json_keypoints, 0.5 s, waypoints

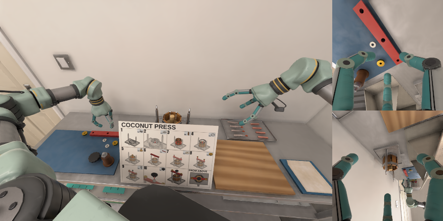R 629 -63 285, 0 56 -83, -86 42 28, 130, tips 0 -73 147, 63 36 147, -63 36 147. L 396 557 125, 0 -1 -100, 95 31 0, 56, tips 0 36 146, 32 -18 146, -31 -18 146. Base. Head 26 40. Camera 103 40 638, 69 33 -65, 44 -90 0
{"right": {"points": [629.3, -130.2, 384.1, 693.8, -94.3, 263.5, 564.5, -32.1, 305.7], "thumb": [0.0, -73.0, 146.7], "index": [62.7, 36.3, 147.1], "middle": [-63.3, 36.3, 146.9]}, "left": {"points": [396.0, 558.0, 244.8, 432.3, 569.0, 124.7, 359.7, 545.6, 124.9], "thumb": [0.0, 35.7, 146.1], "index": [31.8, -18.4, 146.4], "middle": [-31.1, -18.2, 146.1]}, "base": [0.0, 0.0, 0.000], "head": [0.451, 0.700]}

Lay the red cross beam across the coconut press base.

{"right": {"points": [629.9, -130.5, 383.7, 694.3, -94.4, 263.1, 565.2, -32.3, 305.3], "thumb": [0.0, -73.3, 146.0], "index": [62.5, 36.5, 146.7], "middle": [-62.7, 36.6, 146.8]}, "left": {"points": [379.0, 585.0, 204.6, 413.7, 599.9, 84.4, 343.1, 570.3, 84.7], "thumb": [0.0, 35.8, 146.0], "index": [31.9, -18.3, 146.3], "middle": [-30.7, -18.2, 146.0]}, "base": [0.0, -0.1, 0.000]}
